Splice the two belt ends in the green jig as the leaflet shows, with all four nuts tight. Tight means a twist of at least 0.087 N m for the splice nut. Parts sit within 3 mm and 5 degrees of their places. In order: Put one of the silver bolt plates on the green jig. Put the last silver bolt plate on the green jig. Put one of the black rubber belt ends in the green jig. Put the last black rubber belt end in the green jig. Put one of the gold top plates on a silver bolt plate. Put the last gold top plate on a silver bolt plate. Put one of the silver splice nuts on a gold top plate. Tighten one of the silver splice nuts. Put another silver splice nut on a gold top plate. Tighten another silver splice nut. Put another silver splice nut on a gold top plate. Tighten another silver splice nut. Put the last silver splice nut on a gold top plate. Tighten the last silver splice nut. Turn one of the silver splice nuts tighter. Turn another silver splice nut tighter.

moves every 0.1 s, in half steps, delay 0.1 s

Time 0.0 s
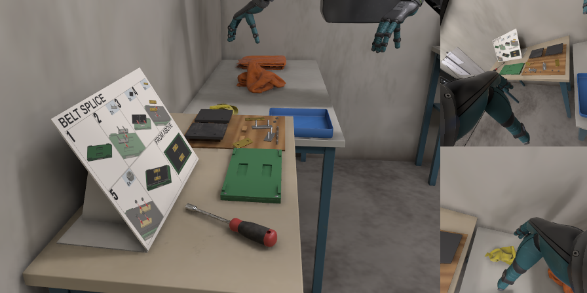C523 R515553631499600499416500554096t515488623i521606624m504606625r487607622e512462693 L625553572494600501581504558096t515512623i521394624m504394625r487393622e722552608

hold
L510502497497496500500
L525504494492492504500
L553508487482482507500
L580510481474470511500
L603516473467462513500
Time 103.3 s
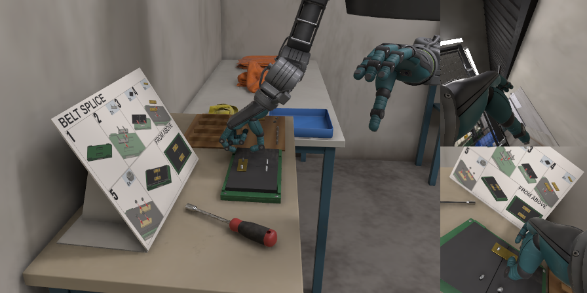C523 R508606489503600494400503508022t517521606i517572607m507544574r490540566e552566582 L552544399445557439539582542096t515512623i521394624m504394625r487393622e679547436

R521500612502450500500
R521500616502448500500
R521500616502448500500
R519500616500448500500
R519502616500448500500
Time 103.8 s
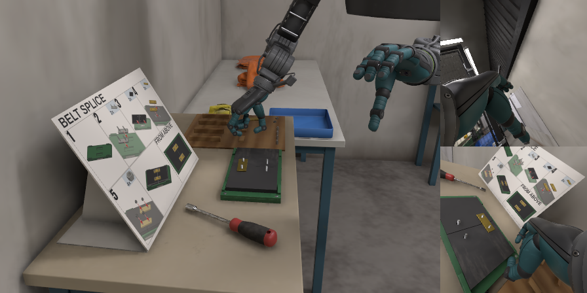C523 R513604519503600497407502463022t517521606i517572607m507544574r490540566e548556620 L552544399445557439539582542096t515512623i521394624m504394625r487393622e679547436

R520500618502448500500e461352630
R519502616502448500500e452332608
R517502617500450500500
R515504617500450500500
R517506617500450500500
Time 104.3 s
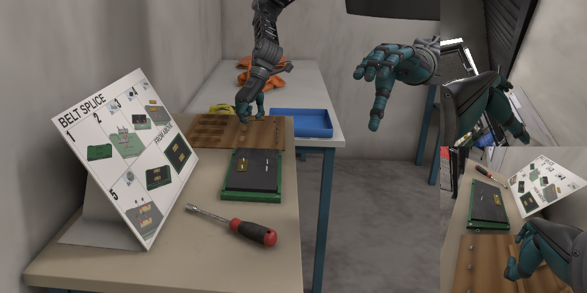C523 R517604548502600499433501426022t517521606i517572607m507544574r490540566e539519650 L552544399445557439539582542096t515512623i521394624m504394625r487393622e679547436

R514510611500450500500
R514510591500460500500e469394486 Le502500500
R510508567500470500500e493440493
R506506552498478500500
R506506550500478500500
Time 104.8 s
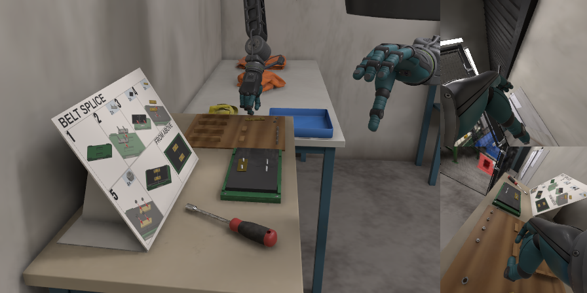C523 R521606571502600500464501407022t517521606i517572607m507544574r490540566e529487651 L552544399445557439539582542096t515512623i521394624m504394625r487393622e679547436

R507504545500480500500
R506504529500486500500
R504502518
R502502512500496500500
R501502514500496500500
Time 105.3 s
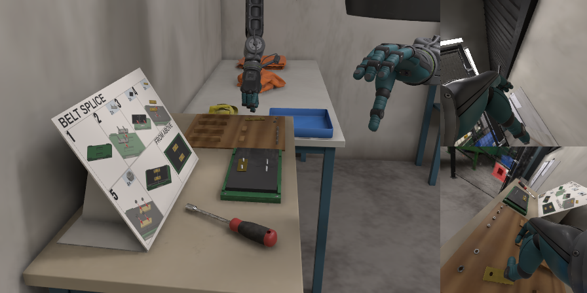C523 R522607581501600501479501402022t517521606i517572607m507544574r490540566e533483654 L552544399445557439539582542096t515512623i521394624m504394625r487393622e679547436

R499502516500494500500
R499502516500494500500
R502502512
R506502507498496500500
R506502507498494500500
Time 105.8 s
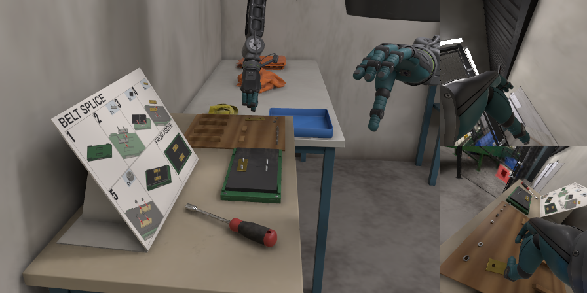C523 R522608585501600502484502401022t517521606i517572607m507544574r490540566e538485657 L552544399445557439539582542096t515512623i521394624m504394625r487393622e679548436

R502502510498494500500
R502502512500494500500
R502502510500496500500
R502502510500494500500
R500502512
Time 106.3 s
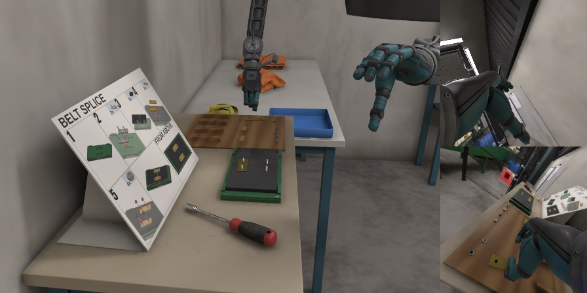C523 R523608587501600501488501401022t517521606i517572607m507544574r490540566e542486659 L552544399445557439539582542096t515512623i521394624m504394625r487393622e679548436

R502502512500494500500
R503502516500492500500
R505504524500488500500
R505504525498490500500
hold
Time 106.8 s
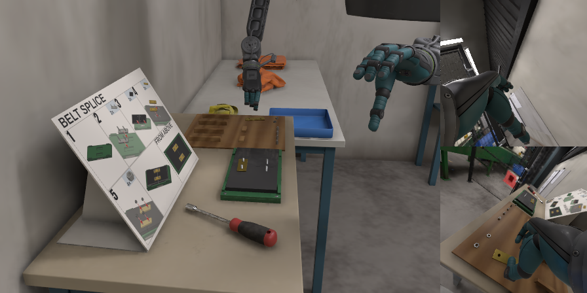C523 R524609590501600501494501400022t517521606i517572607m507544574r490540566e545487661 L552544399445557439539582542096t515512623i521394624m504394625r487393622e679548436

R501500504500498500500
hold
hold
R500508498500496500500
R497518496500492502500
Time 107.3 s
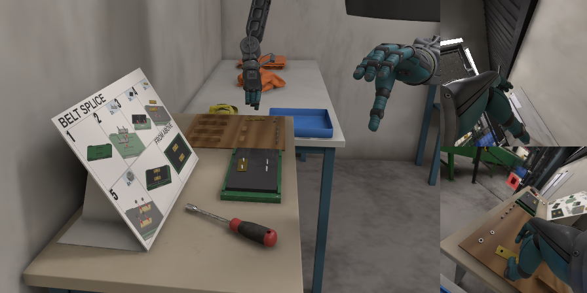C523 R524609593501600501498501400022t517521606i517572607m507544574r490540566e547487661 L552544399445557439539582542096t515512623i521394624m504394625r487393622e679548436

R496530493500490502500e466516484
R497536495500490502500e462520481
R499536496500492502500e463518481
R500532500
R500524502
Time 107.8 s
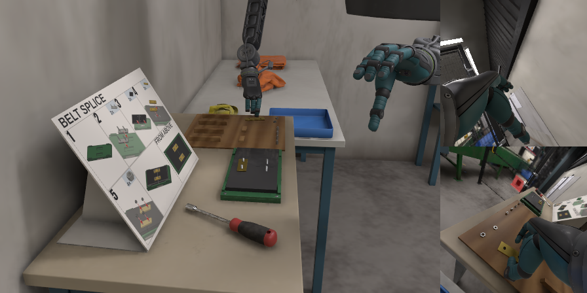C523 R523616592499600501506501400022t517521606i517572607m507544574r490540566e540491658 L552544399445557439539582542096t515512623i521394624m504394625r487393622e679547436

R498516502
hold
hold
hold
Rt500505500i500495500
hold
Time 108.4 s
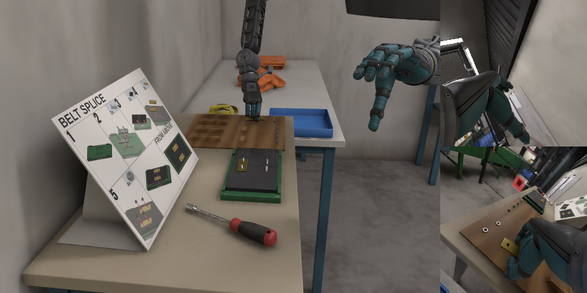C523 R523619592499600501506501400022t517521606i517572607m507544574r490540566e537493656 L552544399445557439539582542096t515512623i521394624m504394625r487393622e679547436

hold
Rt500502500i500495500
Rt500502500
Ri501495500
Rt501503500i501495500
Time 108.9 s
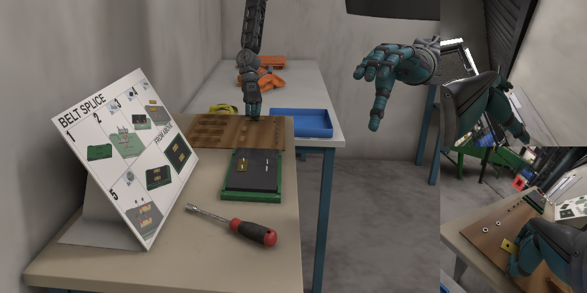C523 R523619592499600501506501400013t517527607i518565608m507544574r490540566e537493656 L552544399445557439539582542096t515512623i521394624m504394625r487393622e679547436

Rt500503500i500498500
Rt500501499
Rt500503498i500497498m500500498r500500498
Ri501496498m500500497r500500497
Rt501504499i501495498m500500497
Ri501493498m500500497r500501497
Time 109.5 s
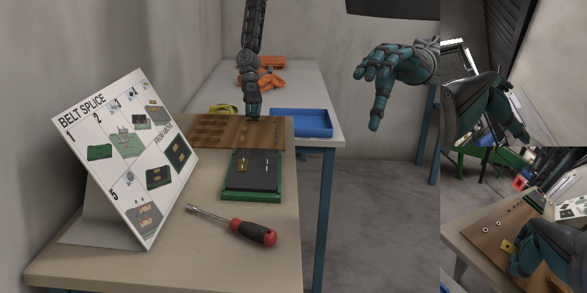C523 R523619592499600501506501400010t517528606i518563608m507544573r490540565e537493656 L552544399445557439539582542096t515512623i521394624m504394625r487393622e679547436

Rt500505498i501493497m500500497
R502498498i501492497m500500497r500501498
R500494500t500506497i501492496m500500497r500501498
R500478498
R500458498t501508496i502491495m500501498r500501497
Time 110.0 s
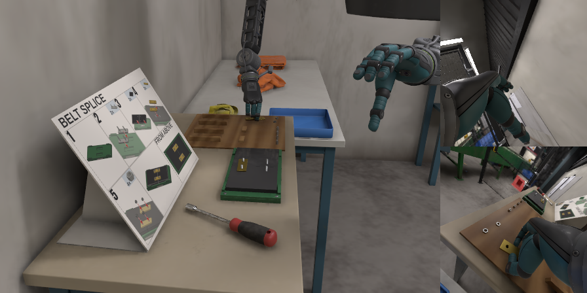C523 R524619592499600501506501400010t517529607i518563608m507544568r490541561e538493657 L552544399445557439539582542096t515512623i521394624m504394625r487393622e679547436

R500450500
R500454502t501509496i502490495m500501498r500501498
R498468500
R500484498
Rt500509495m500500498r500500498
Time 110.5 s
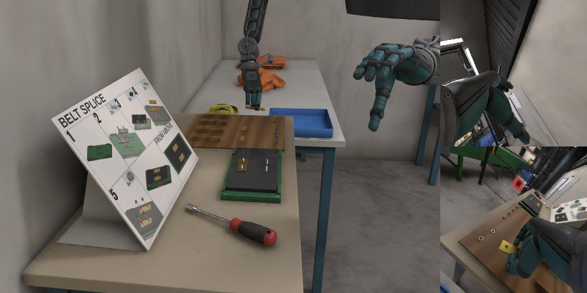C523 R524609592499600501506501400010t518529607i518563608m507545565r490543557e543486660 L552544399445557439539582542096t515512623i521394624m504394625r487393622e679547436

hold
R500500500
R500500498
R500498488500496500500
R500496471500488500500
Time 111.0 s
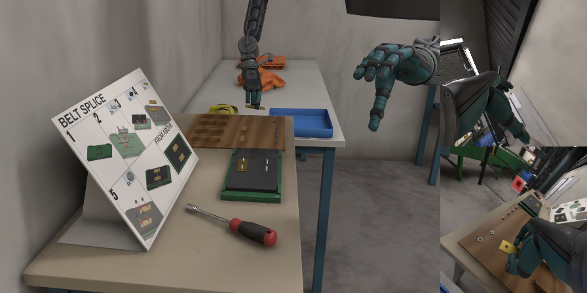C523 R523608592499600501506501400010t518529607i518563608m507545563r490543556e543486660 L552544399445557439539582542096t515512623i521394624m504394625r487393622e679547436

R499496445502480498500
R499494423502472498500
R497492403501464496500
R498492396501460496500
R497494393501460496500
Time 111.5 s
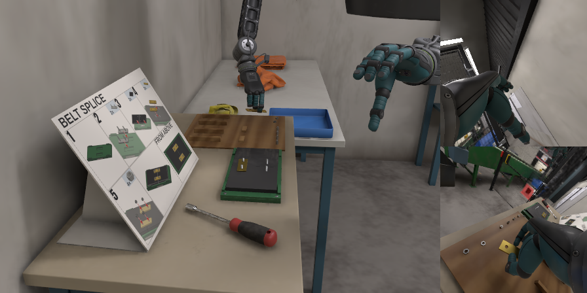C523 R524608580500600501521501402010t518529607i518563608m507545563r490543555e534491654 L552544399445557439539582542096t515512623i521394624m504394625r487393622e679547436

R497494393502460498500
R498494390502458498500
R496496391502458498500
R496498391502460498500
R497500393504460497500e440552396
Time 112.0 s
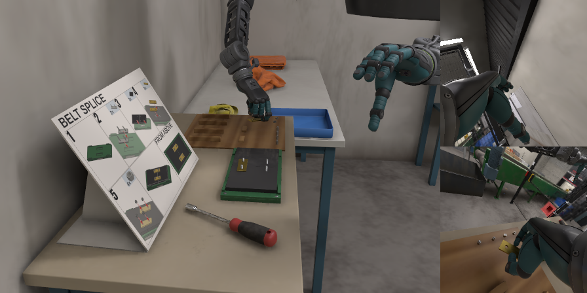C523 R523606550502600504557502418010t518529607i518563608m507545563r490543555e519507639 L552544399445557439539582542096t515512623i521394624m504394625r487393622e679547436

R498498390504460497500e444544385
R496498391502458500500e451538377
R496500391502458500500
R497500393504460499500
R496498391504460499500
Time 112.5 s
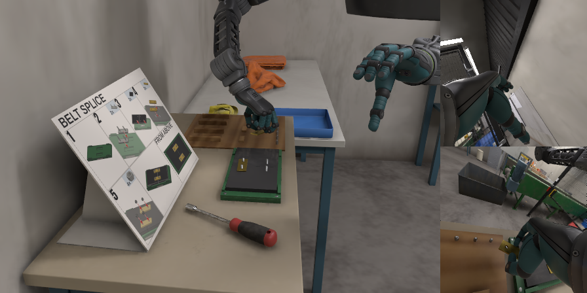C523 R523606522502600507582502443010t518529607i518563608m507545563r490543555e506518610 L552544399445557439539582542096t515512623i521394624m504394625r487393622e679547436

R496498389504460499500
R496500391502460500500
R498502396502462502500
R497508413502468502500
R496512431502476502500
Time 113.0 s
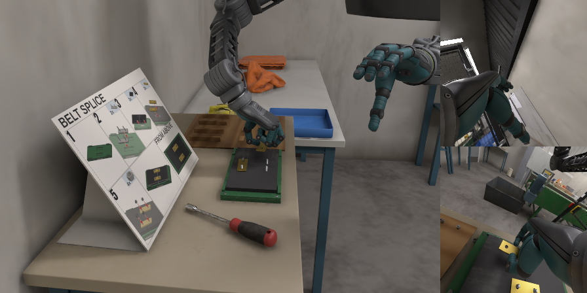C523 R523606495500599511597502474010t518529607i518563608m507545563r490543555e506524575 L552544399445557439539582542096t515512623i521394624m504394625r487393622e679547436

R498516460502486500500
R500514482500492502500t499509495i502489495
hold
hold
R500500500
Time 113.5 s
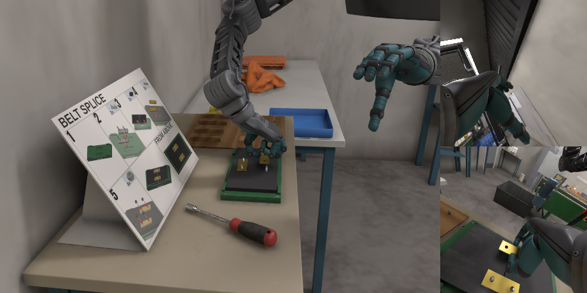C523 R523609485499599512599503487010t517529607i518563608m507545563r490543555e511525560 L552544399445557439539582542096t515512623i521394624m504394625r487393622e679547436

hold
hold
R504502497502504498500
R507502496501508496500
R507502496501506496500
R504500499
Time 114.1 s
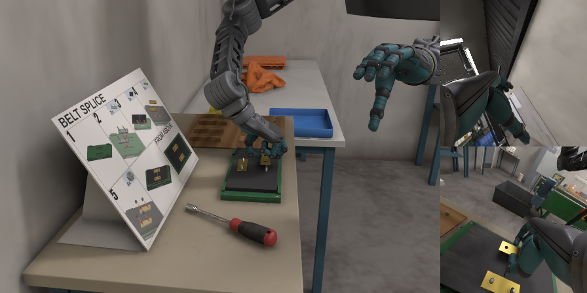C523 R524609485500599513599502484010t517529607i518563609m507545563r490543555e511526559 L552544399445557439539582542096t515512623i521394624m504394625r487393622e679547436

hold
hold
hold
R498500500
R498504502502504498500
R498506502501504496500
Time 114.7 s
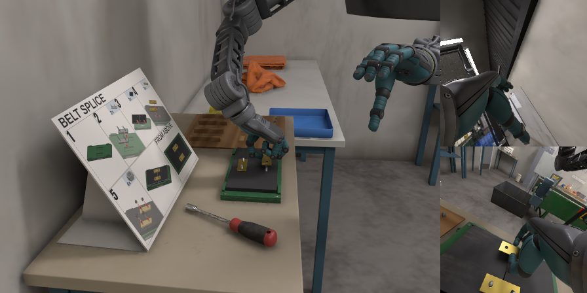C523 R524609485501599513599501483010t517529607i518563609m507545563r490543555e511526559 L552544399445557439539582542096t515512623i521394624m504394625r487393622e679547436

hold
R500502500
R500504500
R500508500
R500510500
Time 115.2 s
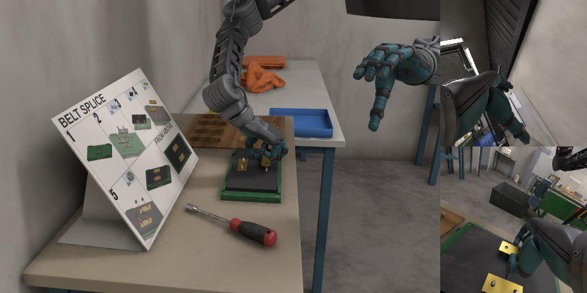C523 R524611485503599513598499482010t517529607i518563609m507545563r490543555e512527559 L552544399445557439539582542096t515512623i521394624m504394625r487393622e679547436

R500510500
R500498500
hold
hold
hold
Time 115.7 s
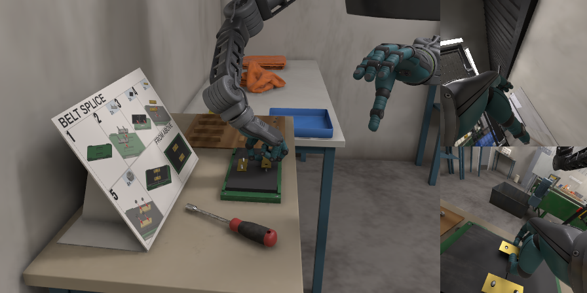C523 R524611485503599513598499482010t517529607i518563609m507545563r490543555e512527559 L552544399445557439539582542096t515512623i521394624m504394625r487393622e679547436

hold
hold
R500494500
R500490500
R498490500
hold
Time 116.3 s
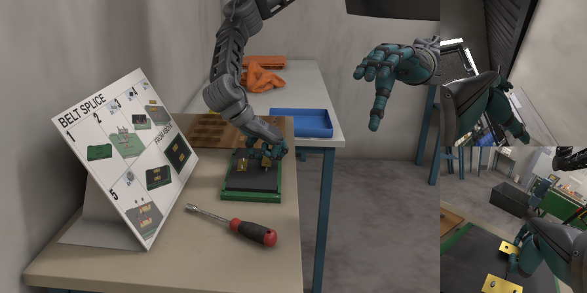C523 R524610485503599513598499482010t517529607i518563609m507545563r490543555e512527559 L552544399445557439539582542096t515512623i521394624m504394625r487393622e679547436

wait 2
R502500498500502500500
R502500498498504500500
R502502498496504501500
hold
R500504500
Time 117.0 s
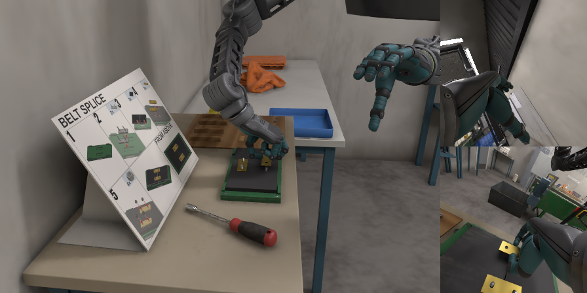C523 R524610485503599512598499480010t517529607i518563609m507545563r490543555e511527561 L552544399445557439539582542096t515512623i521394624m504394625r487393622e679547436

R502506500
R500508500
R500508500
R500508500
R502510500
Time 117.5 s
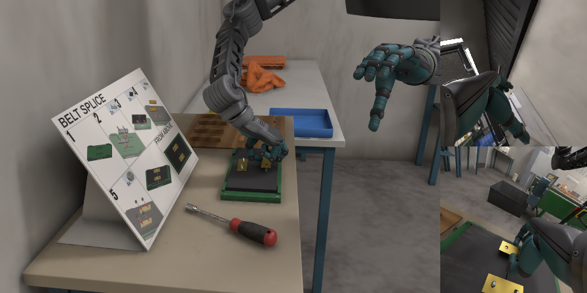C523 R524611485503599512598499479010t517529607i518563609m507545563r490543555e512527560 L552544399445557439539582542096t515512623i521394624m504394625r487393622e679547436

R500510500
R500510500
Rt501509496
hold
hold
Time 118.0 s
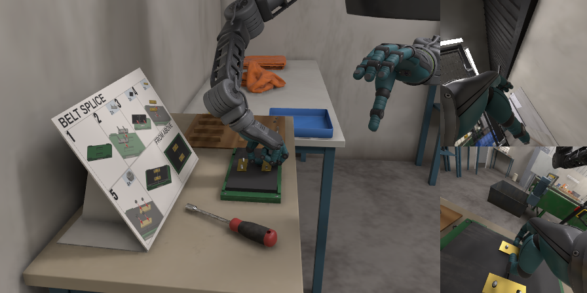C523 R524614485503599512598499479010t517529607i518563609m507545563r490543555e513529560 L552544399445557439539582542096t515512623i521394624m504394625r487393622e679547436

R498500500t501507497i501492496
Rt500502499i500497499
Rt500499500i500501500
Rt500497500i500503500
Rt500494500i500506500
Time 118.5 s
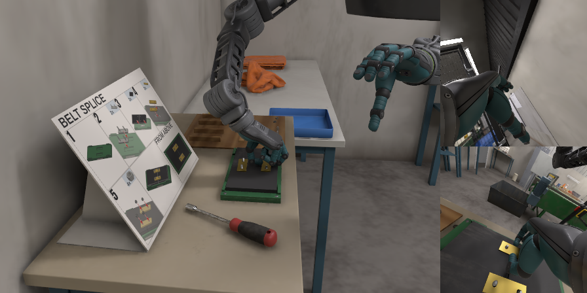C523 R524614485503599512598499479010t517529607i518563609m507545563r490543555e513529560 L552544399445557439539582542096t515512623i521394624m504394625r487393622e679547436

Rt500494501i499508500m500499505r500498505
Rt500497499i499505499m500499506r500499505
Rm500500506r500500506
Rm500500506r500499506
Rm500500505
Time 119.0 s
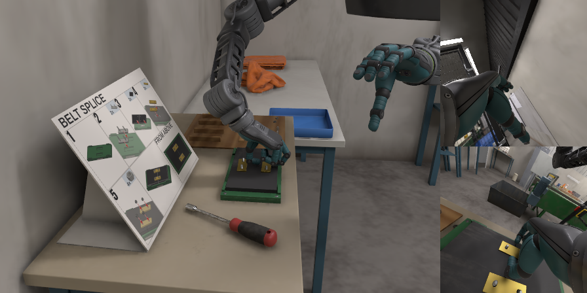C523 R524614485503599512598499479020t517523607i517571608m507544568r490542561e513529560 L552544399445557439539582542096t515512623i521394624m504394625r487393622e679547436

Rr500499503
R500498500m500500502
R500492500r500500501
R500482500
R501470504
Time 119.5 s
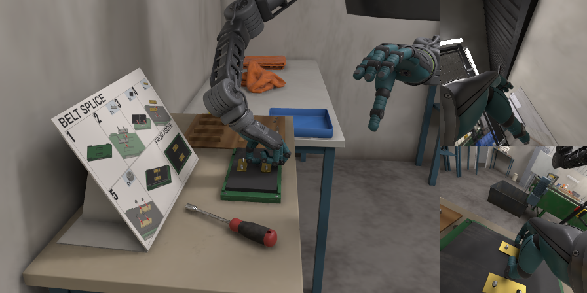C523 R524613485503599512598499479020t517523606i517571608m507544574r490540565e512528560 L552544399445557439539582542096t515512623i521394624m504394625r487393622e679547436

R503462516
R507460535
R513468563498502500500
R516480589
R520492608498502500500
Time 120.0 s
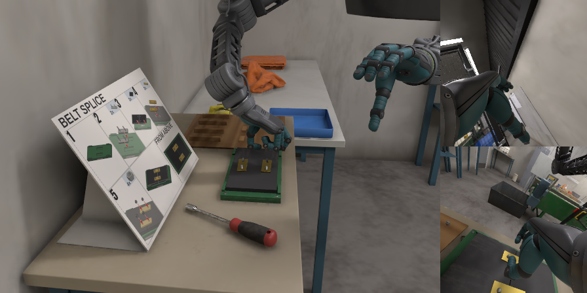C523 R525605489502599511598500479020t517523606i517571608m507544574r490540566e507524570 L552544399445557439539582542096t515512623i521394624m504394625r487393622e679547436

R523498616498502498500
R524500618496502499500
R522498618
R522498618496500501500
R522500618496502501500
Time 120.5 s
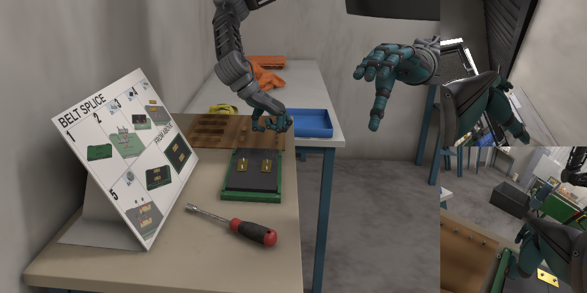C523 R530603519501600508597500478020t517523606i517571608m507544574r490540566e505520600 L552544399445557439539582542096t515512623i521394624m504394625r487393622e679547436

R522502618496502501500
R522502618
R521504614496502501500
R521508616
R521514616496502501500
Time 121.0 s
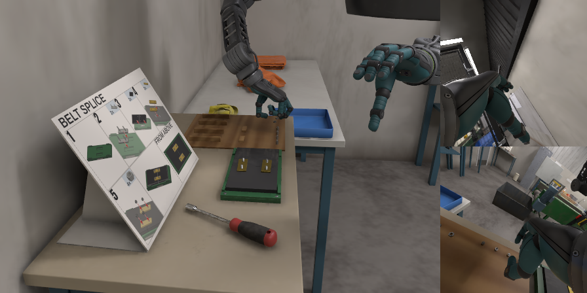C523 R534604549500600504597501476020t517523606i517571608m507544574r490540566e512512627 L552544399445557439539582542096t515512623i521394624m504394625r487393622e679547436

R521516614
R519516606496502501500
R517514595
R512510571
R508506547498500500500
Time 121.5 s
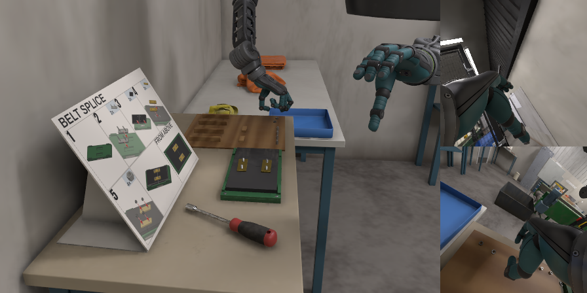C523 R538607574499600501597501475020t517523606i517571608m507544574r490540566e524501646 L552544399445557439539582542096t515512623i521394624m504394625r487393622e679547436

R502504522
hold
hold
R500500500
hold
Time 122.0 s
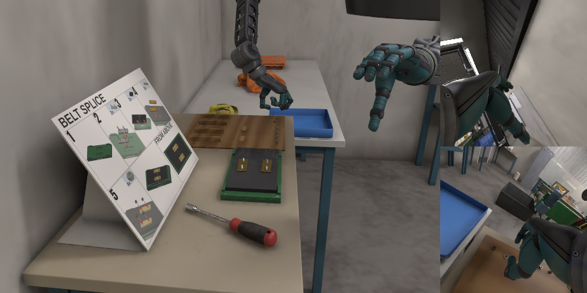C523 R540608583499600500597501475020t517523606i517571608m507544574r490540566e527498649 L552544399445557439539582542096t515512623i521394624m504394625r487393622e679547436

R500504500t500505500i500495500
R500514498
R500526498i500495500
R500536498
R501540496t500501500i500498500
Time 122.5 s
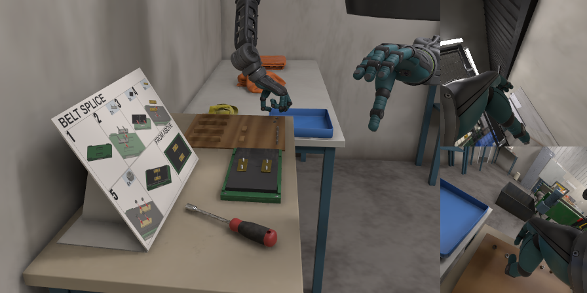C523 R540611583499600500597501475013t517527606i517566608m507544574r490540566e526500648 L552544399445557439539582542096t515512623i521394624m504394625r487393622e679547436

R501538496t500497500i500499500
R500528498t500500499i500497499m500500499r500500499
R500518500t501502500i500499500m499500500r500499500
R500510502t500503499i500497499r500500499
R500504500t501502500i500501500m500500501r500500501
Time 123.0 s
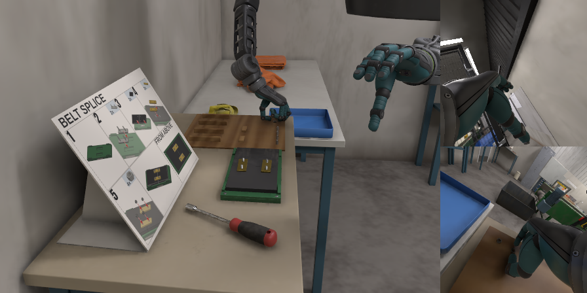C523 R540619582499600500597501475011t517528606i518563607m506544573r490540566e524505644 L552544399445557439539582542096t515512623i521394624m504394625r487393622e679547436

hold
Rt500500501
hold
Rt500504500i501495500
Rt500505500
hold
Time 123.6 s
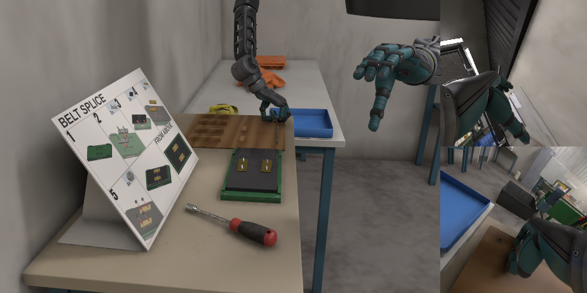C523 R540620582499600500597501475007t518531606i518562608m506544574r490540566e524505644 L552544399445557439539582542096t515512623i521394624m504394625r487393622e679547436

Ri500495500
Rt500501500
Rt500502500i500495501
Rt500503500i500498500
Rt500500499i500499499r500500499
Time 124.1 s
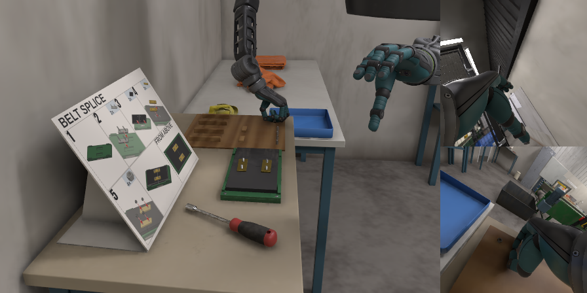C523 R540620582499600500597501475000t518535607i518556608m507544574r490540566e524505644 L552544399445557439539582542096t515512623i521394624m504394625r487393622e679547436

Rt500502497i501497497m500500497r500500497
hold
Rt501504498i501496498m500500497r500500497
Ri501495499m500500497r500500497
Rm500500497
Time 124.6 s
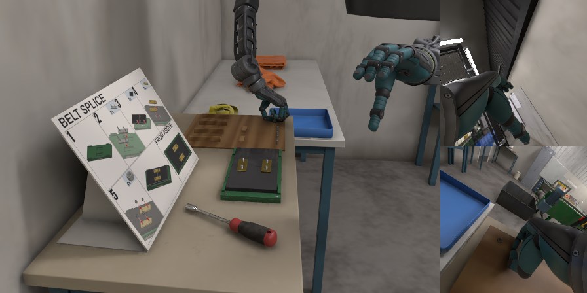C523 R540620582499600500597501475000t518535606i519556607m507544571r490540563e524505644 L552544399445557439539582542096t515512623i521394624m504394625r487393622e679547436

Ri500495498m500500497r500500497
Rm500500497r500501497
R500496500
R500488500m500500497r500501497
R500468500
